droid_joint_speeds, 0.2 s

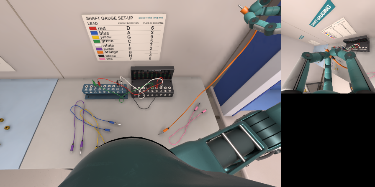R joints 78 70 81 124 -88 150, 366 -329 1506, 74 56 -38, -24 -31 -92, 4, tips 0 -4 146, 12 7 151, -11 7 151. Torso joints 763. Base. Camera 100 -14 1646, 55 -11 -83, -20 -98 0

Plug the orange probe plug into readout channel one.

[0.12, 0.44, -0.32, 0.11, 0.12, 0.12, 1.00, 0.000, 0.000, 0.000, 0.000, 0.000, 0.000, 0.000, 0.000, 0.000, 0.000, 0.000, 0.000, 0.00]
